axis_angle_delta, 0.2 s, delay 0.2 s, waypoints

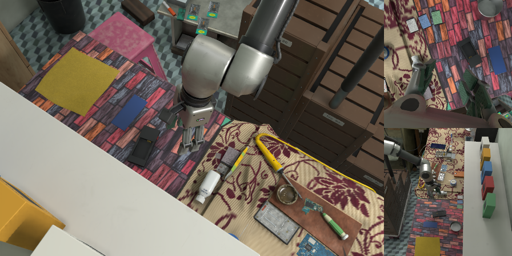R 302 671 121, 7 24 -97, 83 -55 -8, 64. Camera 95 956 911, 23 -36 -91, -83 -55 1

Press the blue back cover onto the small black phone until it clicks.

position: 5.0 -0.9 -0.3; rotation: 0.18 -0.21 0.96 8.8
